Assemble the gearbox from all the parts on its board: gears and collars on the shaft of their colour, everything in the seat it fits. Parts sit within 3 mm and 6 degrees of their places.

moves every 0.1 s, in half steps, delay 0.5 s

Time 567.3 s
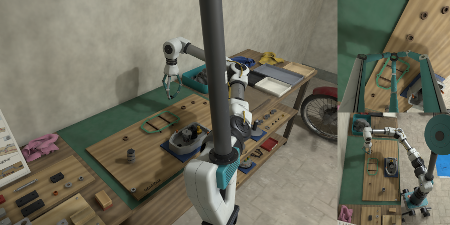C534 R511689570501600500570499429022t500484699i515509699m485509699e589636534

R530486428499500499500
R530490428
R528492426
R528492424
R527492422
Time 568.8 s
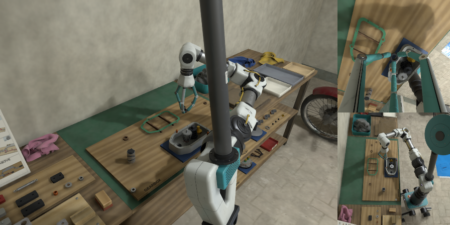C534 R528683525502600499571498429022t500484699i515509699m485509699e609645528

R524500442
R517506455
R510514467
R506516477
R503514486
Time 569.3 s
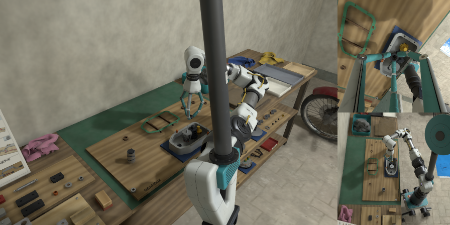C534 R534682512502600499571498429022t500484699i515509699m485509699e612647527

R503510492
R501506496
R501504496
R500502497
hold
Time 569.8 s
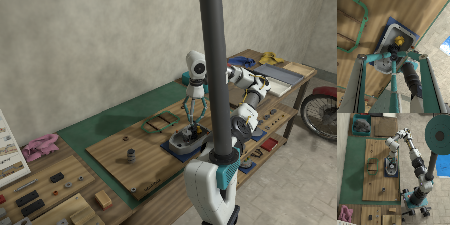C534 R537684503502600499571498429022t500484699i515509699m485509699e614648526

hold
hold
hold
hold
hold
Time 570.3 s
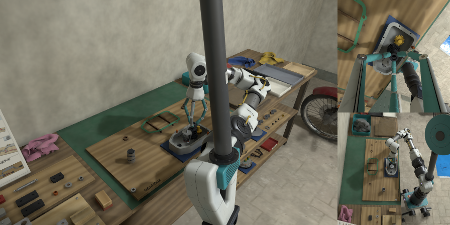C534 R538686502502600498571497429022t500484699i515509699m485509699e615649526

R500498497
hold
hold
R501498499
R501498499501500501500
R501500499
R501500499503500503500
hold
R501498496t500512496i482490493m516489493
R501498496501500501500
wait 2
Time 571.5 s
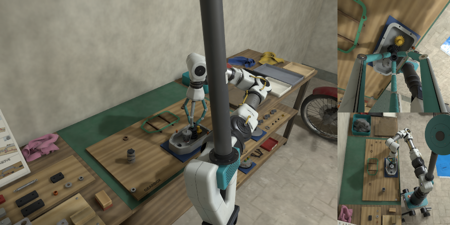C534 R538686503502600499571498429022t500484699i515509699m485509699e615649526

R499498496
Rm517491494
hold
R500500497
hold
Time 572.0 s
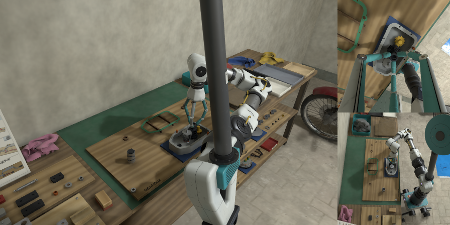C534 R538686503500600500571500429022t500483699i515509699m484508699e616650525

R500502497
R501502496
R501502496
R501502496
R500502497
R500502497
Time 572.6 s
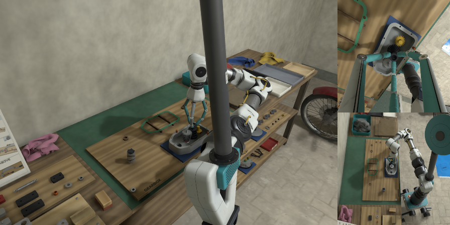C534 R538687502500600500571500429022t500484699i515509699m485509699e616650525

hold
R500500497
R501500496
hold
hold
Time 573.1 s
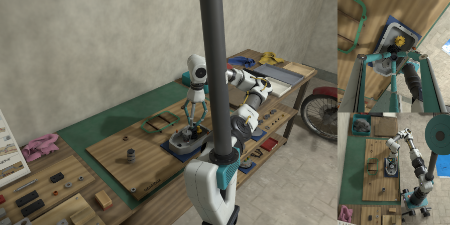C534 R538688502500600500571500429022t500484699i515509699m485509699e616650525

hold
R500498497
R500500497i483489494
hold
R500500497
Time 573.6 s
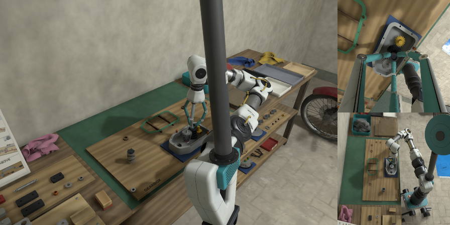C534 R538688502500600500571500429022t500484699i515509699m485509699e617650525

R500500497
R500500497
R499502499
R499504499
R499506499
R500506497
hold
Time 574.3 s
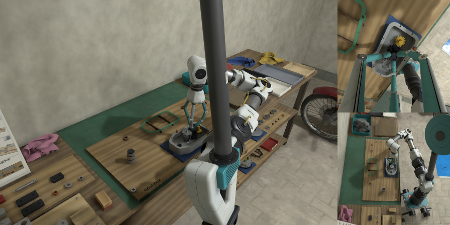C534 R538689502500600500571500429022t500484699i515509699m485509699e617650525

R501502496
hold
hold
hold
hold
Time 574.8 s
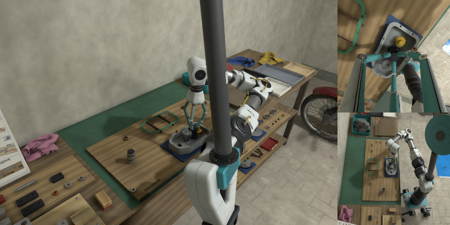C534 R538690502501600500571499429022t500484699i515509699m485509699e617651525

hold
hold
R500498497
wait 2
R501494499t500506498i491495497m508495497
R501492499t500499500i500500501m500500501
Ri501500500m499501500
Rt500499500i501500500m499501500
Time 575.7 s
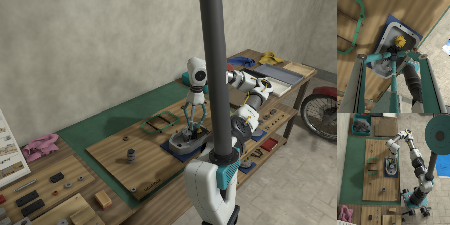C534 R538691502500600500571500429022t500484699i515509699m485509699e617651524

Rt500498500i502501499m499501499
Rt500497500i502501500m499501500
Rt500495500i505503500m496502500
Rt500495500
hold
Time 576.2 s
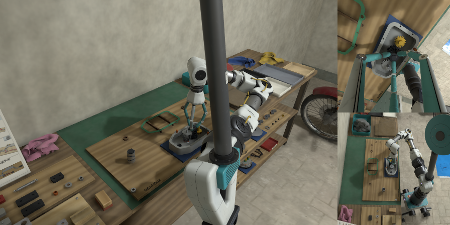C534 R538690503500600500571500429025t500482699i517509700m483510700e617651524

hold
R501488496
R501476496t500500501
R500460494
R496450487
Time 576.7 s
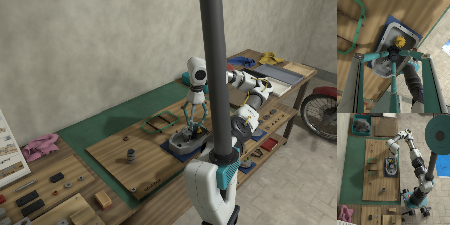C534 R538690503500600500571500429037t500476699i522512700m479512699e617651524

R479452468500502500500
R462464445500504500500i499500500
R443482427500506500500
R435496415500506500500t500502500m501499500e414440527
R429504410500506500500t500501500e402438524
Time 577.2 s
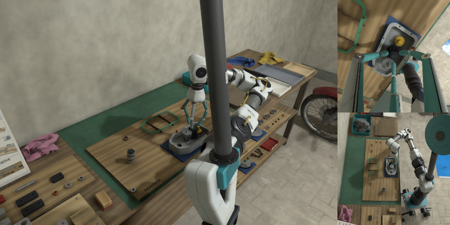C534 R538686502500600500571500429038t500475700i522512700m478513699e616650525

R429508407500506500500t500501500e397434519
R429510404499508501500i499499500
R432510401499508501500
R436510403499508501500
R436512405499506501500m501500500
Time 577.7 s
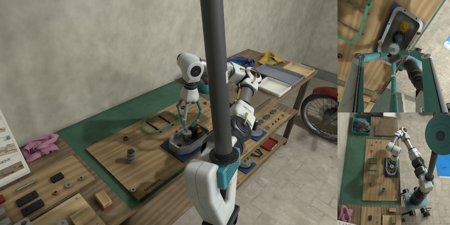C534 R528681490500600500568500427036t500476700i521512700m479512699e603640531

R433514408499506501500e381452483
R432516407499506501500e380456476
R432518407499506501500e380460468
R432520410499506501500e383468462
R435522407499506501500e384472455
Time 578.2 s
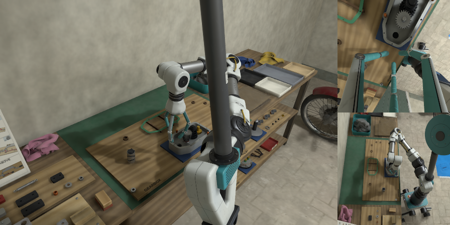C534 R515684472501600501565500424034t500476700i520512699m479512699e576625533

R438522404499506501500e385476448
R436524403499506501500e387482444
R436524405499506501500e392488438
R438534410499506501500e398496435
R439544417
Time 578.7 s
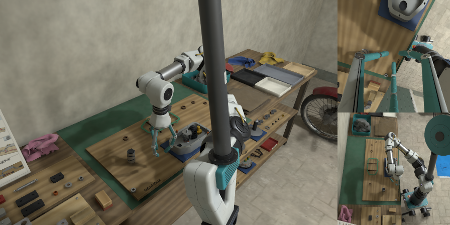C534 R500688454501600501561500421034t500476700i520512699m480512699e547614527

R446548432
R455546446
R467540459
R475534469
R484524476
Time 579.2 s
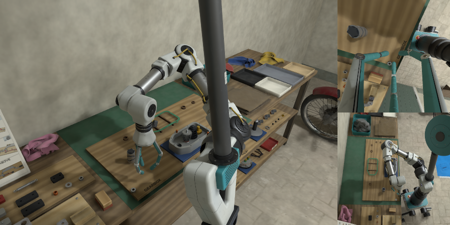C534 R485694432501600500557500418034t500476700i520512699m480512699e522609513

R489518483
R491510489
R493506493
hold
hold
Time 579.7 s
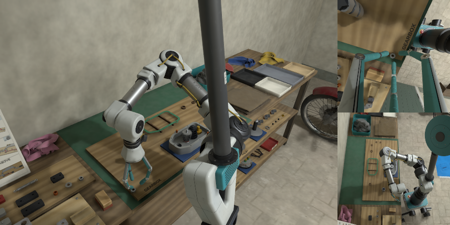C534 R476703422501600500557500418034t500476700i520512699m480512699e507612503

hold
R501500496
R500502497
R500506497500502500500
R501510499
R501512499
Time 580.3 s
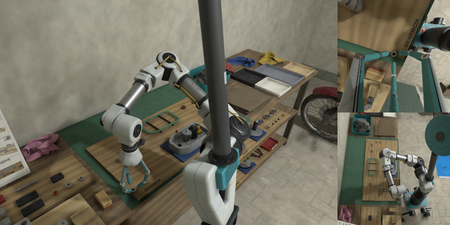C534 R474706421500600500557500418034t500476700i520512699m480512699e505613501

R500514500
R499514499
R500514497
R500512497
R503510497
R501508499
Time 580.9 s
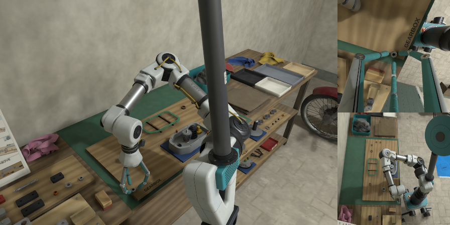C534 R474707421500600500556499417034t500476700i520512699m480512699e504614502

R501506499
R501504499
hold
hold
hold
